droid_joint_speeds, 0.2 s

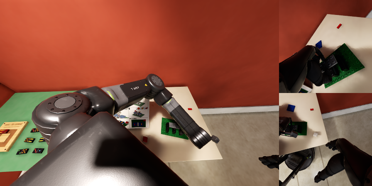R joints 66 79 -66 111 -81 82 -144, 333 -330 297, -57 29 -77, 81 8 -57, 96, tips 15 -12 123, 21 106 124, 4 106 125, -13 107 122, -28 104 102. L joints 68 -1 -111 89 42 -100 126, 376 -28 89, -6 13 -99, -88 -47 -1, 16, tips 18 -25 107, 17 -68 108, 7 -46 62, -10 -43 56, -22 -42 51. Torso joints 398. Base. Head 40 52. Camera 49 44 723, 47 40 -79, 64 -77 0

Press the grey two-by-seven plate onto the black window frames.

[0.01, 0.00, 0.01, 0.00, 0.01, 0.01, 0.00, 0.00, 0.000, 0.000, 0.000, 0.000, 0.000, 0.000, 0.000, 0.000, 0.000, 0.000, 0.000, 0.000, 0.000, 0.000, 0.000, -0.17, 0.02, 0.06, -0.10, -0.21, 0.01, -0.07, 0.99, 0.000, 0.000, 0.000, 0.000, 0.000, 0.000, 0.000, 0.000, 0.000, 0.000, 0.000, 0.000, 0.000, 0.000, 0.000, -0.004, 0.000, 0.000, 0.00, 0.00, 0.00]
